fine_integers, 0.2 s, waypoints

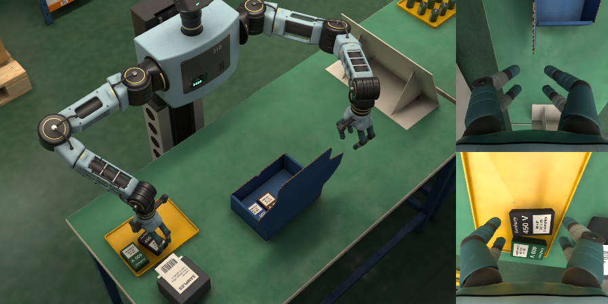R 320 -413 863, 0 0 -100, 98 21 0, 94, tips 19 -55 131, 19 55 131, -19 55 131, -19 -55 131. L 564 215 1062, 0 0 -100, -100 0 0, 36, tips 19 26 131, 19 -26 131, -19 -26 131, -19 26 131. Base. Camera 1189 -815 2500, -47 39 -80, 65 76 -1
31981,-41293,86345,19797,24385,87,9420,1903,-5535,13098,1857,5506,13129,-1857,5533,13136,-1857,-5545,13140,56363,21546,106231,22232,-22165,19,3616,1861,2622,13067,1857,-2614,13139,-1857,-2609,13094,-1857,2610,13062,0,0,0

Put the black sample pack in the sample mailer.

31958,-41285,84502,19797,24391,82,8585,1903,-4921,13161,1857,4625,13190,-1857,4651,13197,-1857,-4715,13201,56385,21531,106218,22226,-22159,28,3598,1861,2662,13060,1857,-2627,13149,-1857,-2605,13163,-1857,2612,13067,-9,6,0
